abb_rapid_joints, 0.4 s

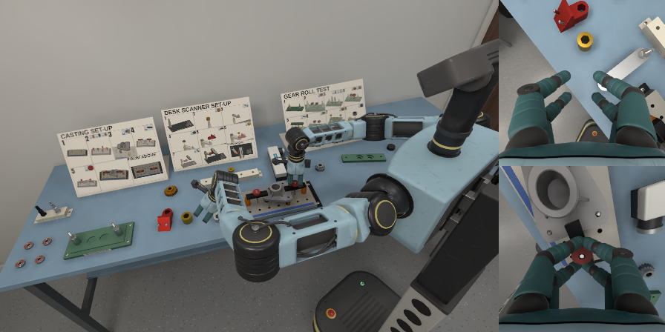R joints 70 -6 -76 71 -115 97 -63, 441 106 942, 1 0 -100, 72 -70 0, 0, tips 20 -3 129, 19 7 130, -19 5 129, -19 -6 129. L joints -41 102 26 106 -113 56 -28, 518 468 983, 45 23 -86, 46 -89 0, 30, tips 18 23 131, 19 -23 131, -19 -23 132, -19 23 131. Torso joints 735. Base. Camera -106 648 1740, 63 -39 -67, -59 -81 -9
T_ROB_R: MoveAbsJ [69.5,-6.4,-76.3,70.8,-115.2,97.2,-62.7], vmax, fine, tool0;
T_ROB_R: g_MoveTo 0.0;
T_ROB_R: Set_thumb [19.9,-3.3,129.1];
T_ROB_R: Set_index [18.6,7.2,129.9];
T_ROB_R: Set_middle [-18.6,5.1,129.0];
T_ROB_R: Set_ring [-18.6,-6.3,129.4];
T_ROB_L: MoveAbsJ [-40.8,102.5,26.4,106.3,-113.0,55.6,-27.9], vmax, fine, tool0;
T_ROB_L: g_MoveTo 30.1;
T_ROB_L: Set_thumb [18.5,23.1,131.1];
T_ROB_L: Set_index [18.6,-23.2,130.9];
T_ROB_L: Set_middle [-18.6,-23.5,131.6];
T_ROB_L: Set_ring [-18.6,23.4,131.4];
Set_torso [734.9];
Set_base [0.0,0.0,0.0];

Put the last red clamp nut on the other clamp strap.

T_ROB_R: MoveAbsJ [65.0,-7.9,-70.2,70.8,-122.2,101.4,-5.6], vmax, fine, tool0;
T_ROB_R: Set_thumb [18.0,15.9,116.7];
T_ROB_R: Set_index [18.6,-24.3,108.2];
T_ROB_R: Set_middle [-18.6,-22.7,109.3];
T_ROB_R: Set_ring [-18.6,22.8,108.7];
T_ROB_L: MoveAbsJ [-40.7,102.5,26.5,106.3,-112.9,55.8,-28.0], vmax, fine, tool0;
T_ROB_L: Set_middle [-18.6,-23.6,131.6];
Set_torso [733.6];
